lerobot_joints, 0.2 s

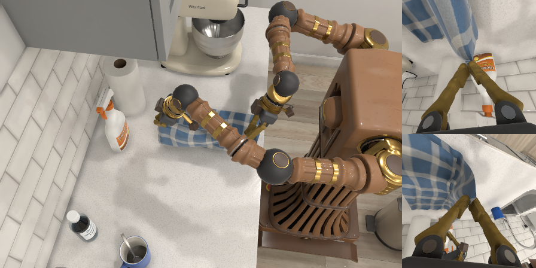R joints 108 6 94 103 83 76 -84, 411 125 145, 36 32 -88, -13 95 29, 2. L joints 102 15 92 50 -93 -73 31, 703 120 152, 46 -15 -88, 11 99 -12, 0. Torso joints 356. Camera 487 723 1118, 7 -51 -86, -99 -14 0
{"right_j1.pos": 107.6, "right_j2.pos": 5.6, "right_j3.pos": 94.3, "right_j4.pos": 102.5, "right_j5.pos": 83.0, "right_j6.pos": 76.1, "right_j7.pos": -84.0, "right_grip.pos": 2, "left_j1.pos": 102.3, "left_j2.pos": 15.4, "left_j3.pos": 91.9, "left_j4.pos": 49.8, "left_j5.pos": -92.9, "left_j6.pos": -73.0, "left_j7.pos": 30.8, "left_grip.pos": 0, "t1.pos": 356.4}

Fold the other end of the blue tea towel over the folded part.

{"right_j1.pos": 106.9, "right_j2.pos": 8.2, "right_j3.pos": 95.5, "right_j4.pos": 105.1, "right_j5.pos": 83.4, "right_j6.pos": 77.7, "right_j7.pos": -78.5, "right_grip.pos": 2, "left_j1.pos": 103.0, "left_j2.pos": 12.7, "left_j3.pos": 91.0, "left_j4.pos": 48.8, "left_j5.pos": -93.6, "left_j6.pos": -73.1, "left_j7.pos": 38.5, "left_grip.pos": 2, "t1.pos": 355.8}
